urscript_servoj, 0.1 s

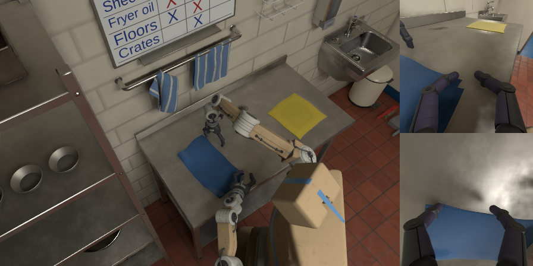R joints 122 6 129 67 66 45 48, 450 -448 908, -8 5 -100, -88 47 9, 92, tips 0 -55 146, 0 54 146. L joints 61 -12 -77 81 -37 -6 149, 256 -281 902, -18 -91 -37, -98 17 5, 29, tips 0 23 146, 0 -22 146. Torso joints 415. Camera 298 440 2299, 14 -55 -83, -98 -20 -3
servoj([2.1229, 0.1033, 2.2527, 1.1762, 1.1527, 0.7925, 0.8320]) # right
rq_move(69) # right
set_thumb([0.000, -0.055, 0.146]) # right
set_index([0.000, 0.054, 0.146]) # right
servoj([1.0700, -0.2059, -1.3376, 1.4075, -0.6520, -0.1009, 2.6029]) # left
rq_move(196) # left
set_thumb([0.000, 0.023, 0.146]) # left
set_index([0.000, -0.022, 0.146]) # left
set_torso([0.415])

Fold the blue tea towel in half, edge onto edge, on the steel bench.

servoj([2.1038, 0.0847, 2.2378, 1.1950, 1.1414, 0.7574, 0.8115]) # right
set_index([0.000, 0.054, 0.147]) # right
servoj([1.0496, -0.1956, -1.3483, 1.4157, -0.6405, -0.1057, 2.5870]) # left
rq_move(195) # left
set_index([0.000, -0.023, 0.146]) # left
